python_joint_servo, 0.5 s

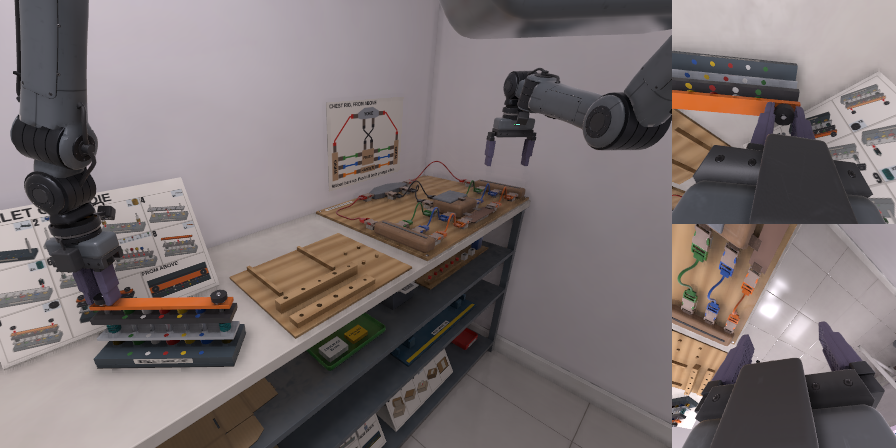R joints 30 -3 -4 74 -4 -104 9, 590 -188 259, 0 0 -100, 0 -100 0, 94. L joints -24 94 -65 77 -1 16 -90, 60 716 134, 0 0 -100, 2 100 0, 27. Torso joints 788. Base. Camera -407 239 490, 91 8 -40, 8 -100 -2
right.servo_j([0.515, -0.058, -0.070, 1.294, -0.069, -1.812, 0.156])
right.gripper.move(0.094)
left.servo_j([-0.420, 1.641, -1.133, 1.353, -0.014, 0.283, -1.563])
left.gripper.move(0.027)
torso.move(0.788)
base.move(0.000, 0.000, 0.000)

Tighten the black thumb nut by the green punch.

right.servo_j([0.514, -0.058, -0.070, 1.295, -0.069, -1.812, 0.156])
left.servo_j([-0.476, 1.643, -1.086, 1.352, -0.006, 0.286, -2.480])
left.gripper.move(0.022)
